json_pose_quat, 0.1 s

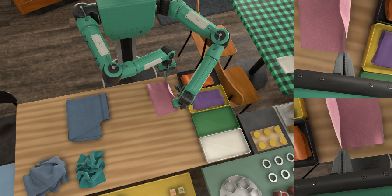R 396 194 99, 21 2 -98, 0 -100 -2, 2. L 621 214 93, -21 2 -98, 0 100 2, 2. Base. Camera 1040 -144 1293, -39 13 -91, 25 97 3
{"right": {"position": [0.396, 0.194, 0.099], "rotation": [0.010, -0.994, 0.001, -0.106], "gripper": 0.002}, "left": {"position": [0.621, 0.214, 0.093], "rotation": [0.104, 0.001, -0.994, -0.011], "gripper": 0.002}, "base": [0.000, 0.000, 0.000]}

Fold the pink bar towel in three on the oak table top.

{"right": {"position": [0.397, 0.186, 0.101], "rotation": [0.049, -0.994, 0.005, -0.102], "gripper": 0.003}, "left": {"position": [0.621, 0.206, 0.095], "rotation": [0.104, 0.003, -0.993, -0.052], "gripper": 0.003}}
